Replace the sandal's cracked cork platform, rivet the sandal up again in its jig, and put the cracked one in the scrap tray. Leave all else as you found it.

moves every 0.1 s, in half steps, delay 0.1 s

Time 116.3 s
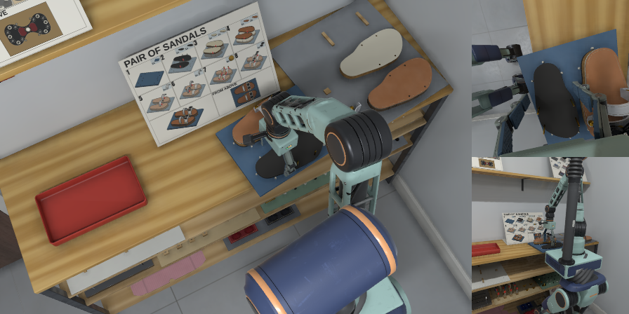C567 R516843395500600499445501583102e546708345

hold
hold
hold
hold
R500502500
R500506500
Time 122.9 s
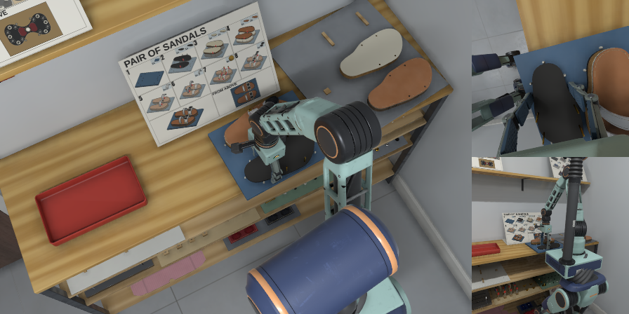C567 R508849391500600499449501586086e542710349

R471500493
R467500492
R468500493499496504500
R472500495
R471500492
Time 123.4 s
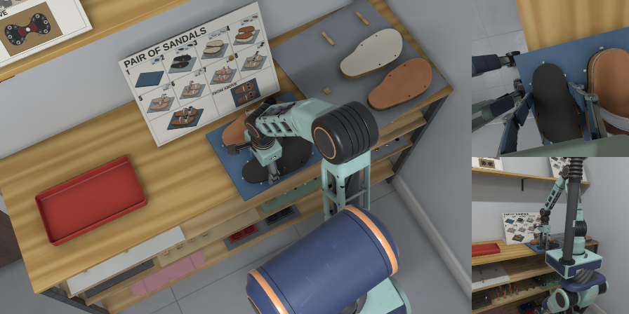C567 R506849391501600499448501586086e540710349

R470500491
R470500491499496504500
R468500493499496504500
R467500492
R467500492
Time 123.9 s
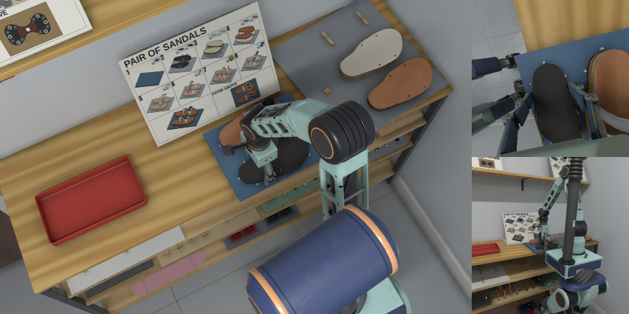C567 R503849390501600499449501586086e539710350

R467500492
R467500492
R467500492
R467500492499496504500
R468500490
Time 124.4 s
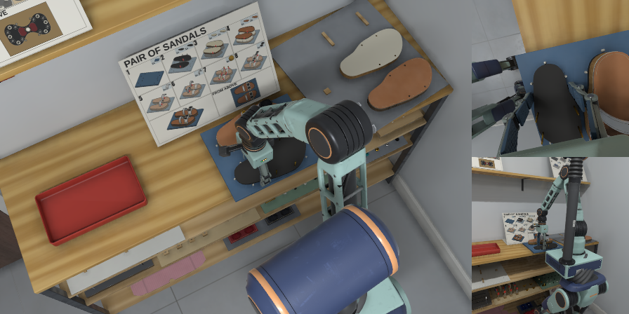C567 R500849389501600499450502586085e538711350

R466500489
R472500491
R476500493
R473500494
R470500494
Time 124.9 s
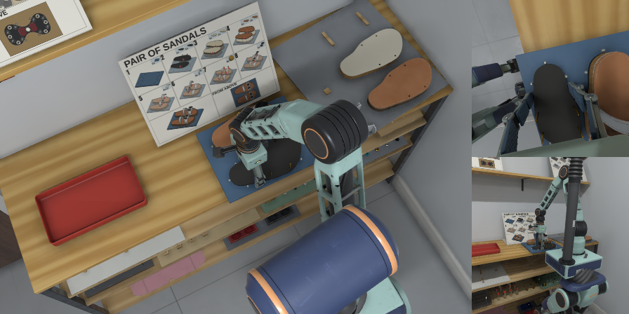C567 R497849388501600499451502587085e536711350

R470500494499494504500
R468500493
R468500493
R467500495
R466500494
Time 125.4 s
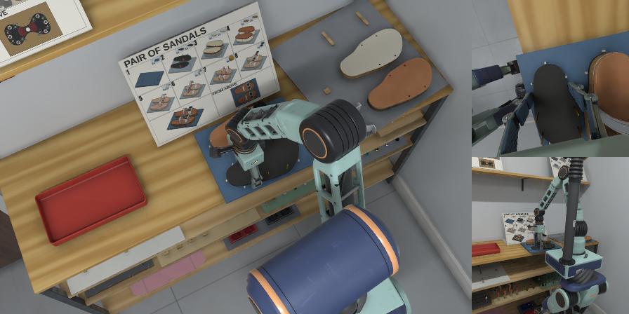C567 R495849388501600499452502588085e535711351

R466500494
R466498494
R464498492
R464498492
R464500492501492506500
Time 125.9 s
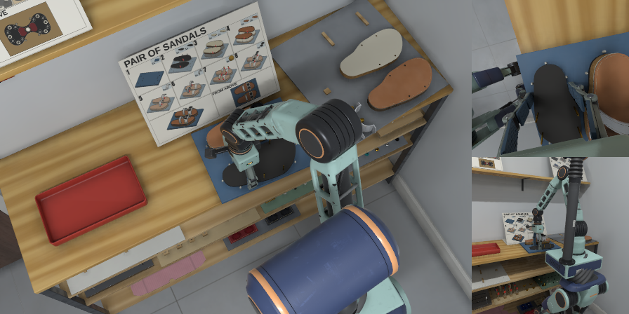C567 R492849387502600498453502588085e533712351

R462500491
R462500491
R463500490
R462500489
R462498489
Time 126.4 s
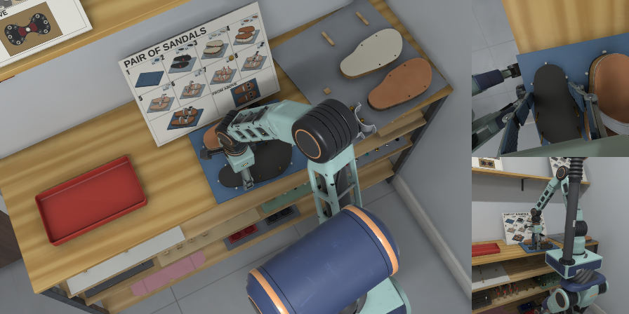C567 R489849386502600499453502588085e532712351

R462498491500492507500
R462498491
R471498492
R478498493
R478498493
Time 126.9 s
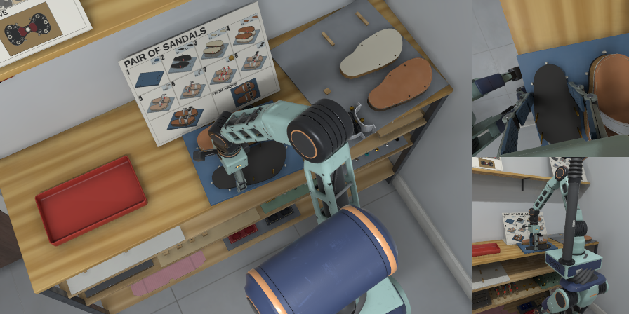C567 R484849385501600498454502589084e530713352

hold
hold
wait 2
R483498496499490504500
R487498498
R490498500499488504500
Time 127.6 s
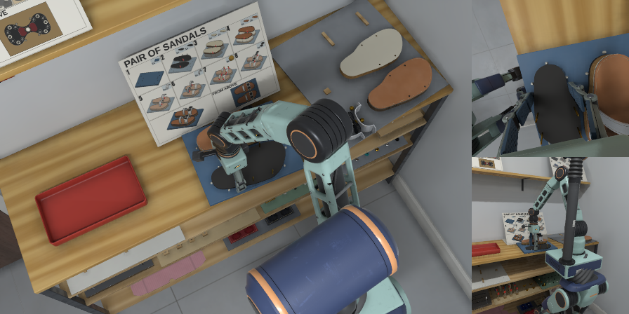C567 R484848385501600498454502589084e530713352

R495498504499486504500
R498498506
R499500509502484504500
R503500514503482502500
R506500516502480501500
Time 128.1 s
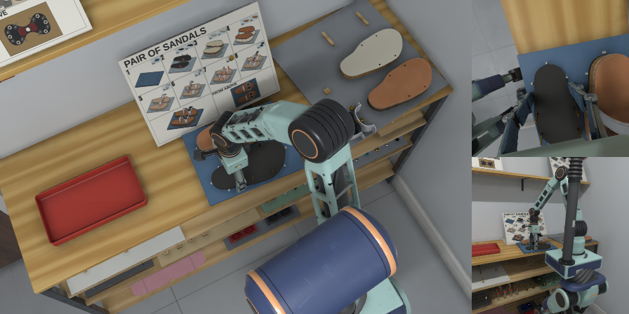C567 R484848385500600498454502589084e531713352

R508500517
hold
hold
R503500517
hold
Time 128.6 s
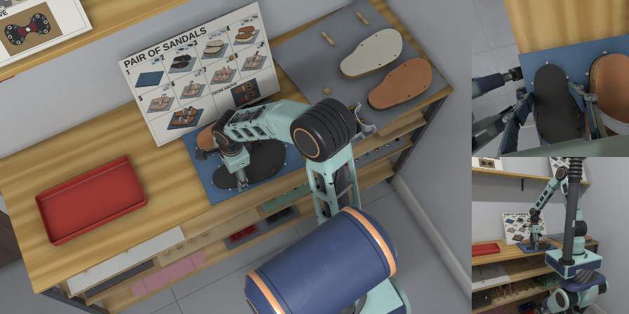C567 R485848385499600497451502587084e532713353

hold
R503500514504486501500
hold
R501500513503490499500
R498500511503492499500
R497500508504496501500
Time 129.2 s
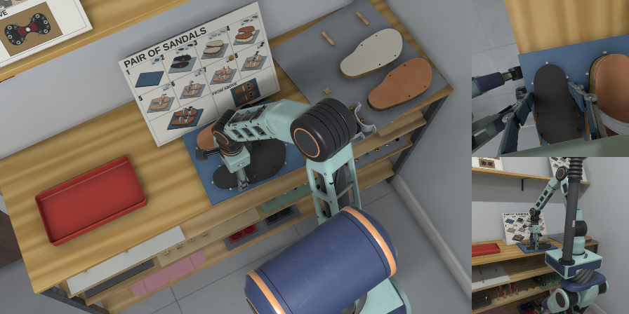C567 R485848386499600497451502587084e532713353

R497500508504496501517
hold
hold
hold
hold
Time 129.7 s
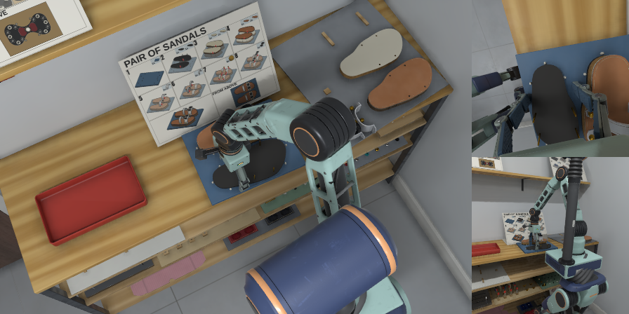C567 R485848387499600499450501586102e532713353

R500500500500500500500
hold
hold
R502484501
R502466501
R502444501
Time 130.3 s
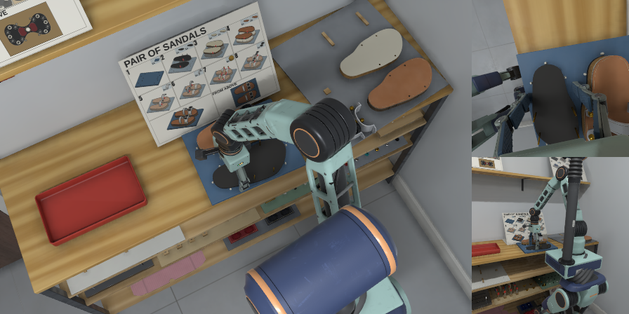C567 R485847387499600499449501586102e532712352

R502432504
R512426508
R525432512498500499460
R539452524498498499460
R550472534498496499460
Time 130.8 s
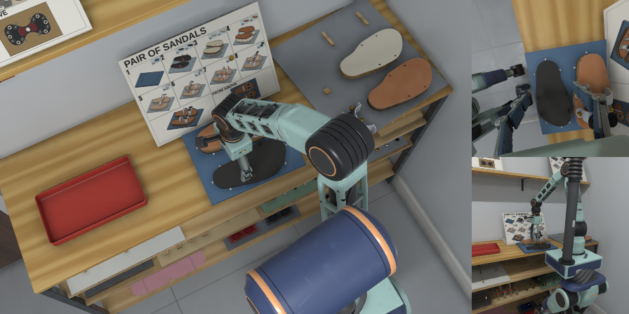C567 R487830388499600499449500586100e538707340

R554486542499496497460
R554492544501496498474
R558494547501496498500
R559494548499496497500
R559498552
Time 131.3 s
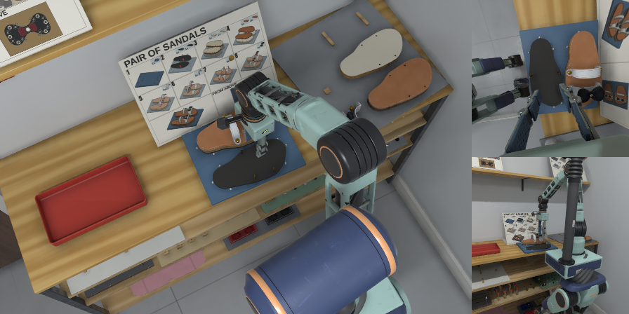C567 R502825399500600499446501584046e543706339

R555500554
R555504554
R553506553
R552506555
R547506552
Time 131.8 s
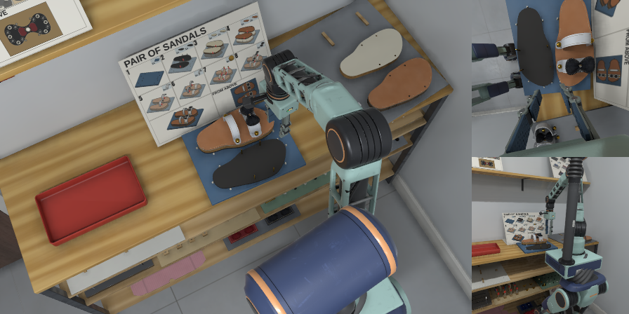C567 R518825414501600498445502584046e547708347

R549508553
R554508556
R554506559
R553504558
R551504557
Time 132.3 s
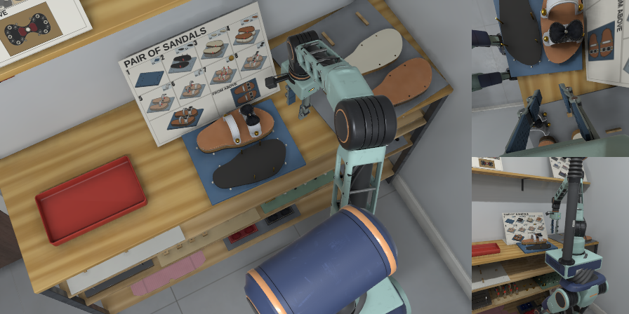C567 R532827429501600498445502584046e551713356

R554506556
R552514552
R553520550
R548526550
R548530547
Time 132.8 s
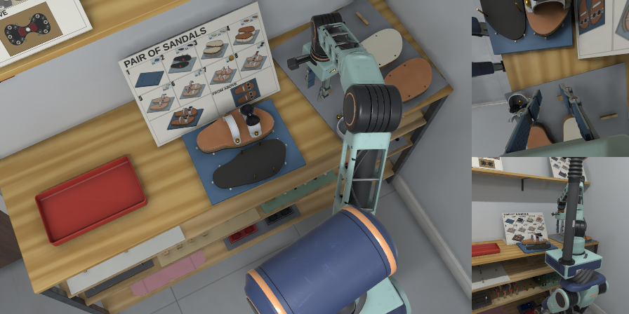C567 R547830444501600498445502584046e557720367

R542534541
R537536535
R521536519
R505534506
R499522502
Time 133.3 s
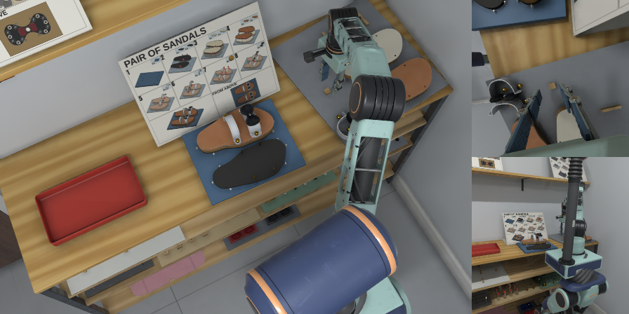C567 R557839454501600498445502584046e561729377

hold
hold
hold
hold
R500500500500500500488
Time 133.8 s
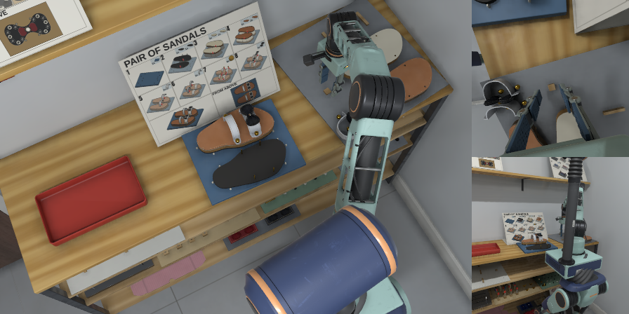C567 R557842454501600499445502584046e561730378

R499504502
R499508502
R501510503502500501500
R501510503
R499512502
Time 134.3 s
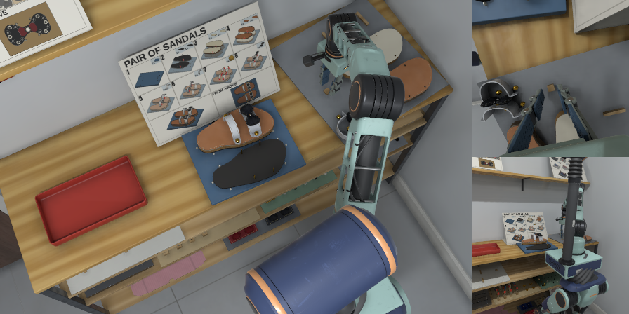C567 R557844454500600499445501584034e561730378

R499512502
R502510501
R502510501
R502510501
R500510500
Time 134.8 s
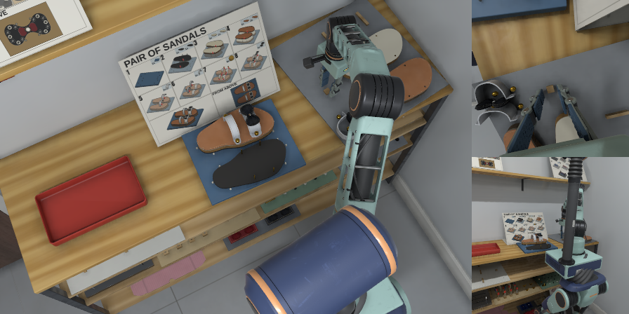C567 R557847455500600499445501584034e562732379

R500510500
R499510502
hold
hold
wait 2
R500500500500500500475
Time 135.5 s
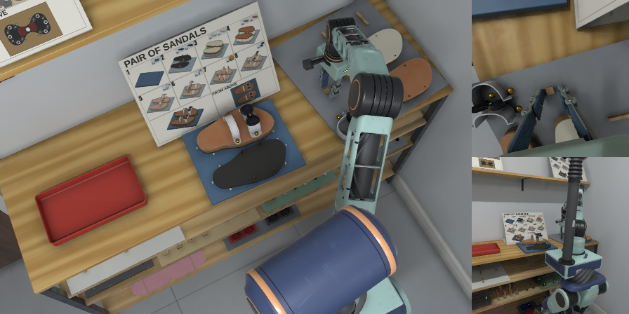C567 R557849455500600499445501584034e562733380

hold
hold
hold
hold
hold
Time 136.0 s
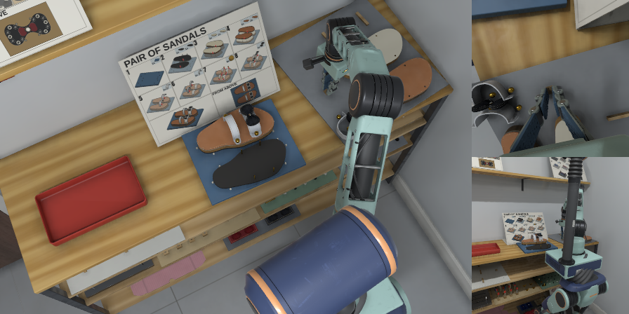C567 R557848455500600500445501584003e562733380

hold
R500500500
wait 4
R500498500
R500498500500500500523
R500498500
hold
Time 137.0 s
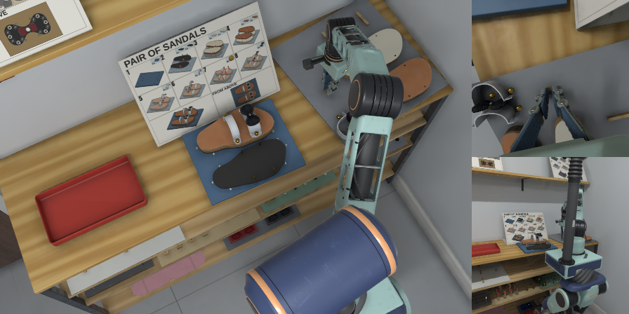C567 R557848455500600499445501584018e562733380

hold
hold
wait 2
R500504500
R498506499
R497506501
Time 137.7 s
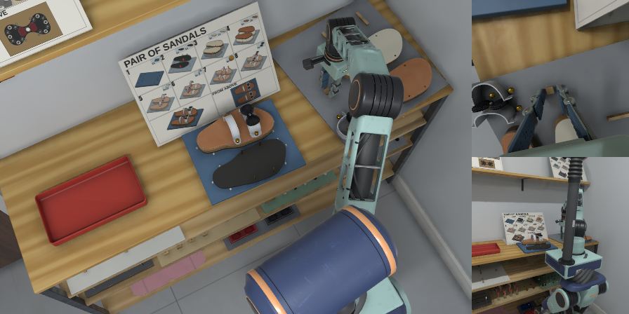C567 R557848455500600499445501584030e562733380

R499504502
R502504501
R502504501
R500504500
R500504500
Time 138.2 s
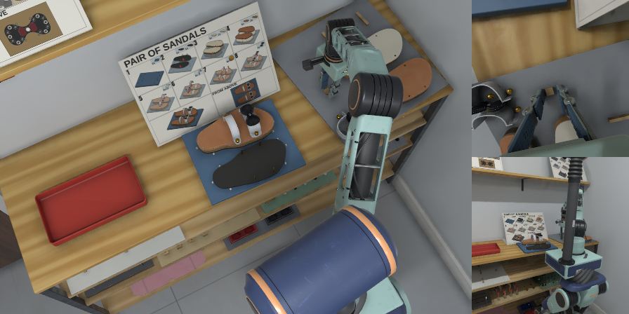C567 R557850455500600499445501584030e562734381

hold
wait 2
R498502499500500500492
R498504499500500500479
hold
hold
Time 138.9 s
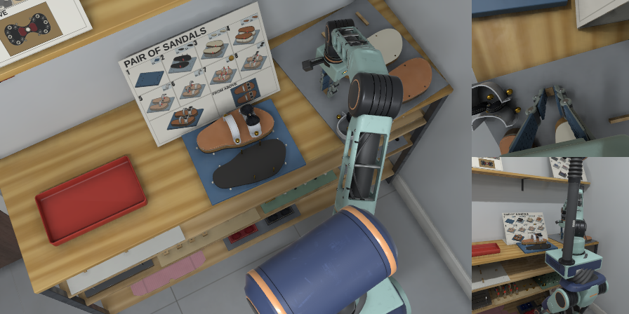C567 R557850455501600499445501584018e562734381

hold
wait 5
R494504501
R492504502500502500500
R487504501
R482502502500504500500
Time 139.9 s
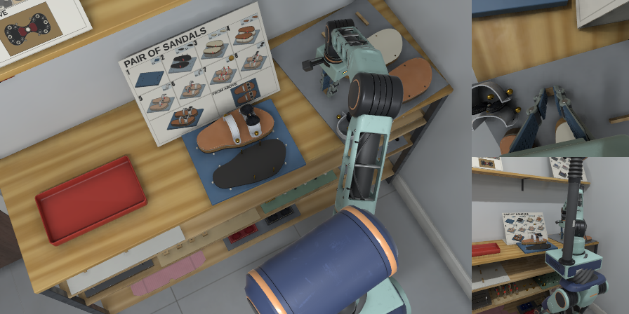C567 R557850455501600499445501584018e562734381

R477502501500506500500
R474502502
R472502503501506503500
R476504500501506503500
R477504499
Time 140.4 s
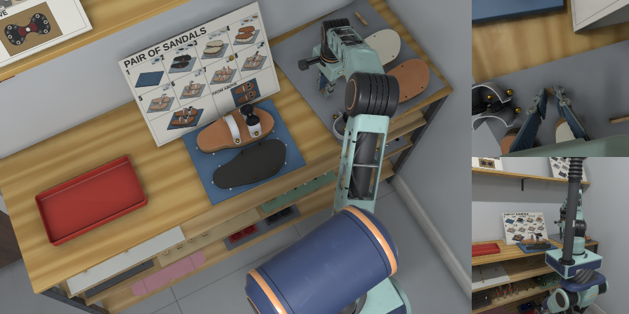C567 R554850455501600499447502585018e560734381

R477504499501506503500
R474504499
R471504500501508503500
R474504499
R477504499501506503500
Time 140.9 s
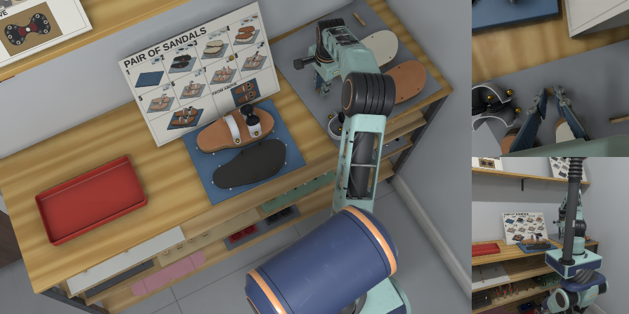C567 R551850456502600499449502586018e558734382

R472504498
R471504500501508503500
R474504499
R474504499501506503500
R470506499501508503500
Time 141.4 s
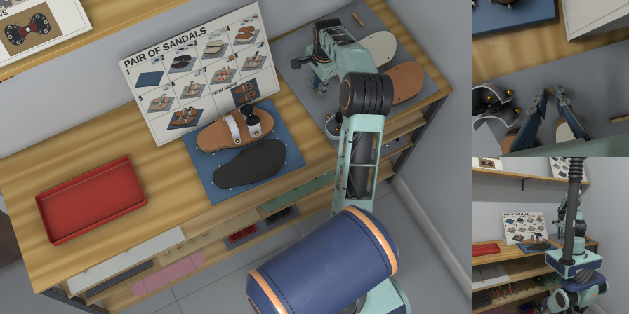C567 R549850456502600499451501587018e557734382

R471506500
R474506499501508503500
R479506498
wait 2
R484504499501504503500
R488502499501502503514
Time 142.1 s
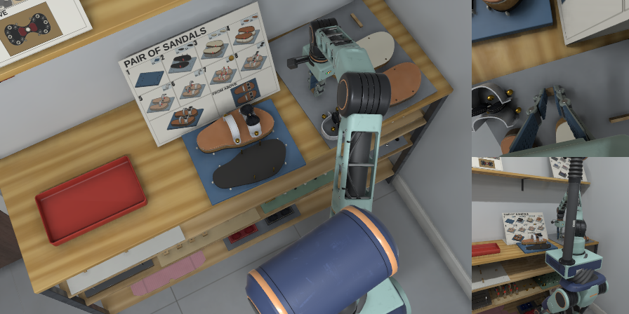C567 R547850456502600499452501588018e556734382

R488502499501502503512
hold
R497504498499502502500
hold
hold
